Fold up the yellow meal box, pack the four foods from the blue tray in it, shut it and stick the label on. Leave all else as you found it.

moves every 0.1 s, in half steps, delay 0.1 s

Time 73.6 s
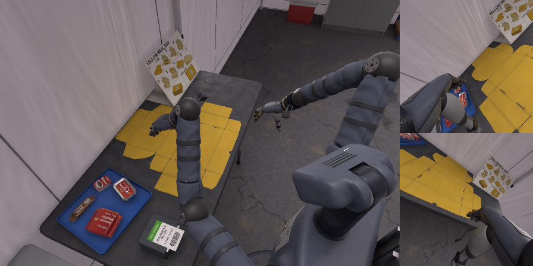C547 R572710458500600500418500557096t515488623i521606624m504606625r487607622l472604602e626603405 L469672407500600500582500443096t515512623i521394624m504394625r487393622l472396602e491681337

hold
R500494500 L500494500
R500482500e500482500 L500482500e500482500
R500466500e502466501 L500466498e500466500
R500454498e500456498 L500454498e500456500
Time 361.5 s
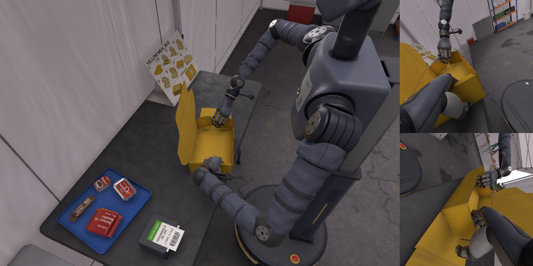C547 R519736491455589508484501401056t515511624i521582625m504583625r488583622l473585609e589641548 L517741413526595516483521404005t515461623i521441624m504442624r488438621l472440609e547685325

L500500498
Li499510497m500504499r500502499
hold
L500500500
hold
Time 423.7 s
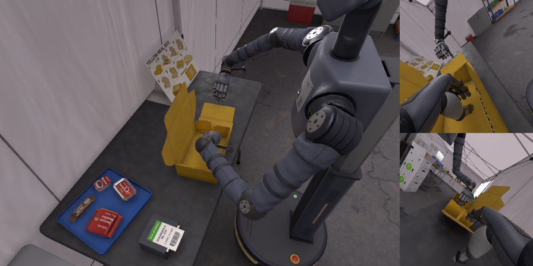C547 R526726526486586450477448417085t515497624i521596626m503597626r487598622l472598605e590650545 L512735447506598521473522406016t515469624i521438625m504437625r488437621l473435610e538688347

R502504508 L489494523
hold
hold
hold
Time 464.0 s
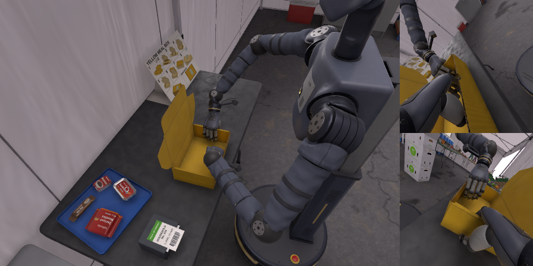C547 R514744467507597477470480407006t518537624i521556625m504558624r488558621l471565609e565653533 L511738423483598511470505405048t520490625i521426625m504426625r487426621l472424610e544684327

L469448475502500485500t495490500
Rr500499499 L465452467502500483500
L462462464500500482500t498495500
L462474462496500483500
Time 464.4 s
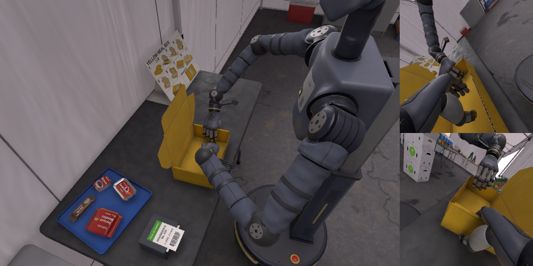C547 R514744467507597477470480407006t518537623i521556625m504558624r488558621l471565609e565653533 L507725418493599512470510405042t515483624i521426625m504426626r487425621l472423610e540679323

L463480458494500485500
L463484451494500485500
L465492451494500485500
L466500455493500487500
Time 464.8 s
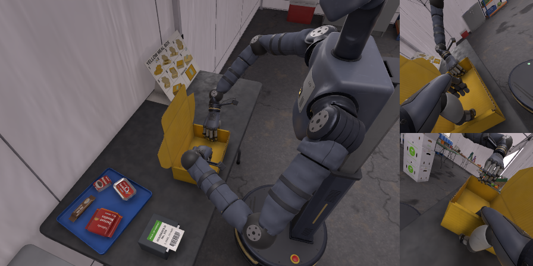C547 R514744467507597476469480407006t518537623i521556625m504558624r488558621l471565609e565653533 L500720408505599509471510405040t515481625i521426625m504426626r487425621l472423610e536674320

L473510467493500489500
L480516478494500493500
L485514489
hold
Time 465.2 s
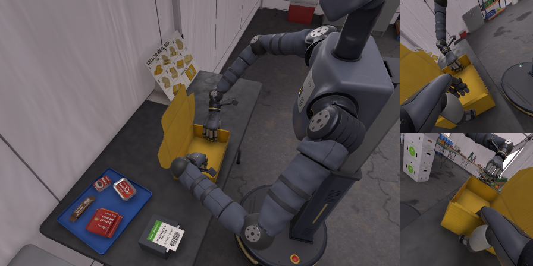C547 R514744467507597476469480407006t518537623i521556625m504558624r488558621l471564609e565653533 L496720399512599505472508404040t515481625i521426625m504426626r487425621l472423610e534672319

hold
hold
L493506504500500498500
hold
L489512507500502498500
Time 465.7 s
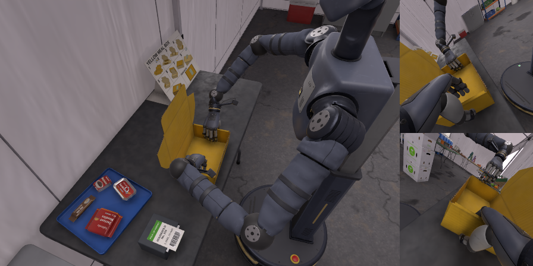C547 R514744467507597476469480407006t518537623i521556625m504558624r488558621l471564609e565653533 L496721399512599504472508404040t515481625i521426625m504426626r487425621l472423610e534672319

R506540507 L486518510
R506538507 L484528510498502499500
R506534507 L484536510498502499500
R506532507 L487540507500502498500
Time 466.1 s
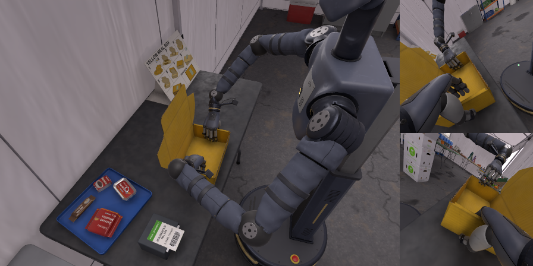C547 R514744467508597476469480407006t518537623i521556625m504558624r488558621l471564609e565653533 L494725400512599503471507405040t515481625i521426625m504426626r487425621l472423610e533673322

R506528507 L491542504
R506526507 L495544503500502498500
R504522507 L497544503
R504520507 L497542503501500498500
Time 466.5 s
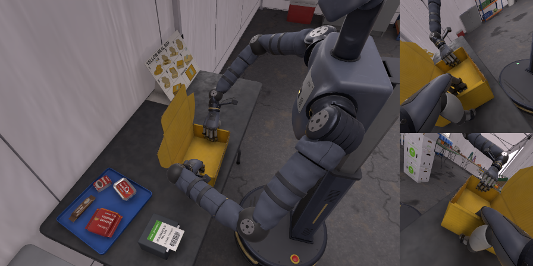C547 R514744467509597476469480407006t517537623i521557625m504558624r488558621l472565609e565652533 L494733401514599503469507405040t515481625i521426625m504426626r487425621l472423610e533675325

R504518507t499512496m500499500 L497538503
R503516505i500494498r500499500 L496532501
R503514505 L498524499
L498514500
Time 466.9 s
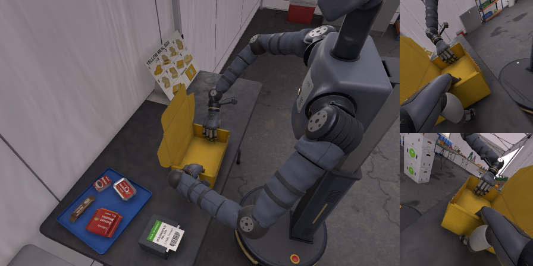C547 R514744467510597476469480407006t516537624i521557625m504558624r488558621l472565609e565652533 L493741400515599504470508405040t515481625i521426625m504426626r487425621l472423610e534678328

L499506502500500498500
Rt501513496
hold
hold
hold
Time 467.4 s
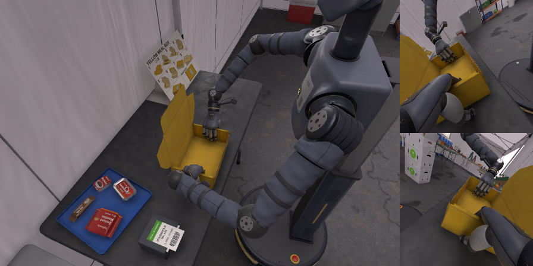C547 R514743467511597476469481407006t516537624i521557625m504558624r488558621l472565609e564652533 L493742401515599504470509405040t515481625i521426625m504426626r487425621l472423610e534678329

L497504503
hold
L497504503
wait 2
Rt502513496
Lt500495500i500504500m500506500r500505500l500504500
Rt502513495
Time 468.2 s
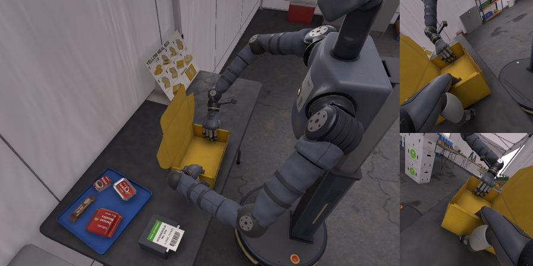C547 R514743467511597477469481407006t516537624i521557625m504558624r488558621l472565609e564652533 L493742401515599504470509405040t515481625i521426625m504426626r487425621l472423610e534678329

Lt500495500i500504500m500506500r500505500
Lt500495500i500504500m500506500r500505500l500504500
Lt500495500i500504500m500506500r500505500l500504500
Lt500495500i500504500m500506500r500505500l500505500
